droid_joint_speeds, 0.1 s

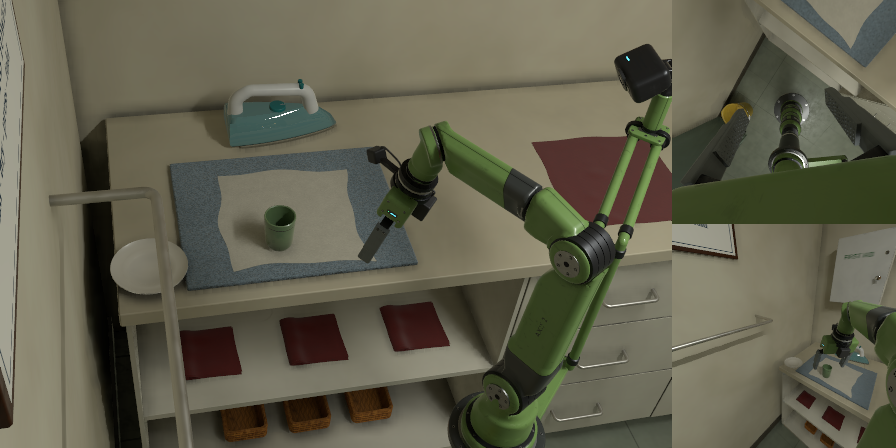R joints 15 -10 102 -19 85 -45, 300 -57 349, 28 3 -96, 7 -100 -1, 104. Camera -146 944 1417, 34 -63 -69, -84 -53 7

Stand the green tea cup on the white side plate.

[0.52, 0.28, 0.52, 1.25, -1.40, -0.80, 0.00]
